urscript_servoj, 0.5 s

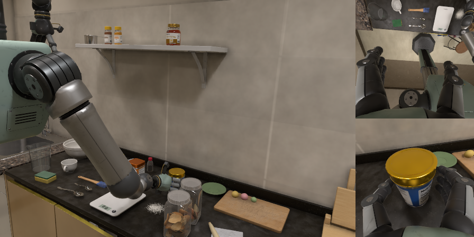R joints 20 24 -57 67 36 -21 136, 694 -230 878, 94 -10 -34, -11 -99 0, 94, tips 0 -56 145, 23 56 147, 0 56 147, -23 55 147. L joints -1 147 44 118 -80 66 -120, 351 236 1463, 0 0 -100, 0 -100 0, 126, tips 0 76 145, 23 -74 147, 0 -74 147, -23 -74 147. Torso joints 904. Camera -332 -863 1488, 83 51 -23, 53 -85 4
servoj([0.3521, 0.4159, -1.0032, 1.1656, 0.6332, -0.3630, 2.3699]) # right
rq_move(64) # right
set_thumb([0.000, -0.056, 0.145]) # right
set_index([0.023, 0.056, 0.147]) # right
set_middle([0.000, 0.056, 0.147]) # right
set_ring([-0.023, 0.055, 0.147]) # right
servoj([-0.0111, 2.5593, 0.7619, 2.0679, -1.3946, 1.1461, -2.0995]) # left
rq_move(0) # left
set_thumb([0.000, 0.076, 0.145]) # left
set_index([0.023, -0.074, 0.147]) # left
set_middle([0.000, -0.074, 0.147]) # left
set_ring([-0.023, -0.074, 0.147]) # left
set_torso([0.904])

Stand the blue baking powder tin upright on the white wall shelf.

servoj([0.3696, 0.3958, -0.9941, 1.1159, 0.6106, -0.3437, 2.3818]) # right
rq_move(119) # right
set_thumb([0.000, -0.050, 0.145]) # right
set_index([0.023, 0.038, 0.147]) # right
set_middle([0.000, 0.038, 0.147]) # right
set_ring([-0.023, 0.040, 0.147]) # right
